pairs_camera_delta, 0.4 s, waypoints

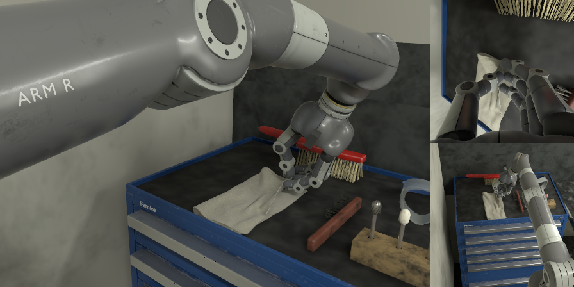R 164 61 808, -26 70 67, 80 54 -25, 0, tips 0 -9 174, 30 4 177, 0 12 178, -30 4 176. Camera 1321, 1 -95 -32

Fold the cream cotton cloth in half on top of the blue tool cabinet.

position x=+5 y=+10 z=-2 rotation rx=-1.9 ry=+0.8 rz=-1.7 thumb thumb_x=+0 thumb_y=+1 thumb_z=-1 index index_x=+0 index_y=+4 index_z=+0 middle middle_x=+0 middle_y=-3 middle_z=-1 ring ring_x=+0 ring_y=+4 ring_z=+0
